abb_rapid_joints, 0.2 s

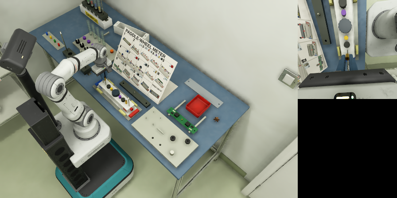R joints -20 -19 133 0 65 -69, 305 91 99, 1 0 -100, -100 1 -1, 12. Torso joints 352. Base. Camera -207 -819 1356, 39 40 -83, 72 -69 0
MoveAbsJ [-20.4,-18.5,133.3,-0.2,65.0,-68.9], vmax, fine, tool0;
g_MoveTo 11.7;
Set_torso [351.8];
Set_base [0.0,0.0,0.0];

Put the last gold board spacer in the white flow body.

MoveAbsJ [-20.6,-18.4,134.1,-0.2,64.1,-68.8], vmax, fine, tool0;
g_MoveTo 8.6;
Set_base [0.1,0.1,0.0];
